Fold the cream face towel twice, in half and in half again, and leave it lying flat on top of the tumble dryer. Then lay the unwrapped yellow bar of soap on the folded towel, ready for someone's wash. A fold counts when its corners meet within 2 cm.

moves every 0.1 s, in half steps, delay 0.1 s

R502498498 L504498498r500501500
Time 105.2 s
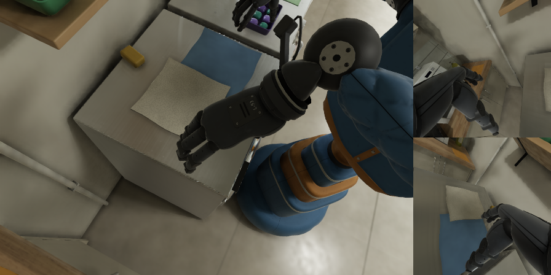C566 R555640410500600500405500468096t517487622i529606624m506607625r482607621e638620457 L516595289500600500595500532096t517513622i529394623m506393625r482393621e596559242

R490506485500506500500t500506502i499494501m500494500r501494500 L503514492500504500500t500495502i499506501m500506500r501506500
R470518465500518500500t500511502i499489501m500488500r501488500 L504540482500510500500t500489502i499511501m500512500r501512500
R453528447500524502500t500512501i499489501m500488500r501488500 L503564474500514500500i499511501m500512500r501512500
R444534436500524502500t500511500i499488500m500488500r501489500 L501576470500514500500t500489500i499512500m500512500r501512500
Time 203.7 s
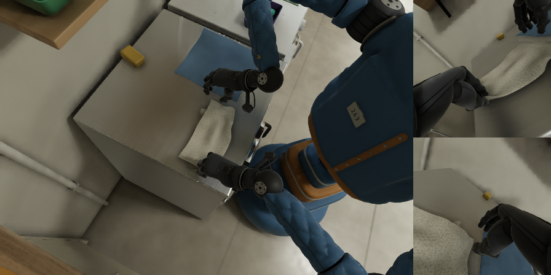C566 R524679365485598510416482551037t517520624i526573624m506574624r485574621e550606419 L521683303480597514587524457000t516463625i524446626m506447626r487452621e599629223

R492536503503496508500
R490520499
R478504500
R472502501e497494494
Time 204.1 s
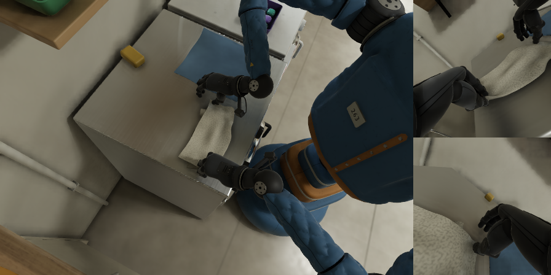C566 R520684366481598511416478549037t516520624i526573624m506574624r485574621e550609419 L522683303480597514587524457000t516463625i524446626m506447626r487452621e599629223

R470502501
R468502501t501499500
R468500503
R470502501
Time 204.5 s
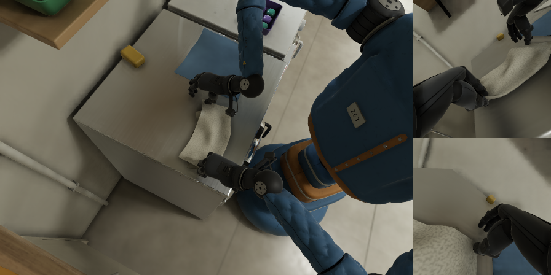C566 R512684367481598511416478549037t516520623i526573624m506574624r485574621e550608418 L522683303480597514587524457000t516463625i524446626m506447626r487452621e599629223

R474502501
R484500500
hold
Rt501499500
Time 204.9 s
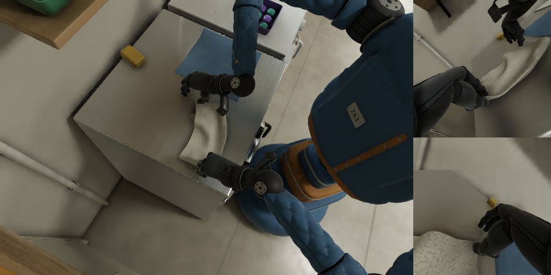C566 R507684367481598511416478549037t516520623i526573624m506574624r485574621e550608418 L522683303480597514587524457000t516463625i524446626m506447626r487452621e599629223

hold
Rt502499501
R496502500 L500500500
R484502500 L498500502
R474502499 L496502504
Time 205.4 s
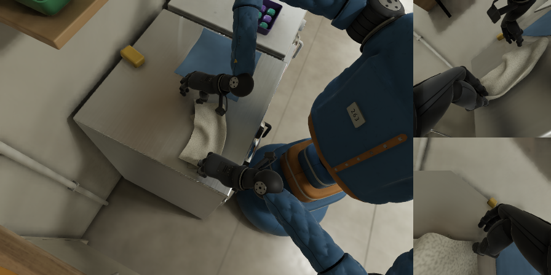C566 R505684367481598511416478549037t517520624i526573624m506574624r485574621e550608418 L521683303480597514587524457000t516463625i524446626m506447626r487452621e598629224

R470502499e494498483 L494502503
R470502499 L494500503
R470502499 L494500503
R470502499t500500499 L496500504
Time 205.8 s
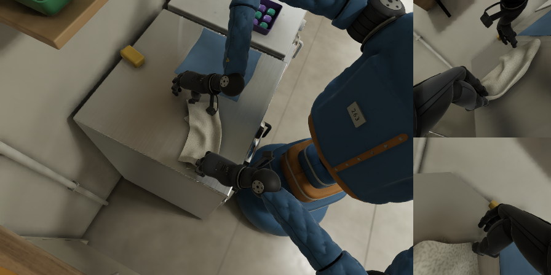C566 R499684367481598511416478549038t518519624i526573624m506574624r485574621e549607416 L520683303480597514587524457000t516463625i524446626m506447626r487452621e598629225

R470502499 L496500504
R480486500t500497500i500503500m500502500r500502500
R496456502500496498500
R522438498498492496500t499498500i500502500e511466525 L502500500
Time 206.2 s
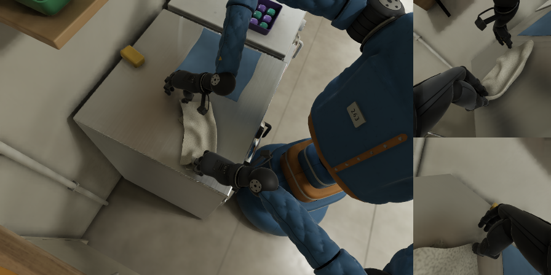C566 R494681367482598511415479548041t518517624i526575624m506575625r485576621e549605416 L519683304480597514587524457000t516463625i524446626m506447626r487452621e597629226

R553446498496490496500t499500500e515468528
R573468496497490494500
R583484495497490494500
R587494495499492494500
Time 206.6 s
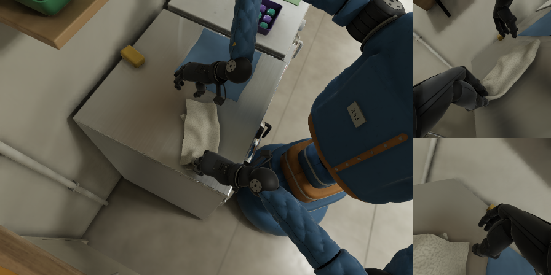C566 R508673366485599507411484542042t517517624i526576624m506576625r485576621e553601423 L519683304480597514587524457000t516463625i524446626m506447626r487452621e597629226

R585494495499492494500e508500515
R581496495497492494500e507496511
R575496496497490494500
R555496498499492494500
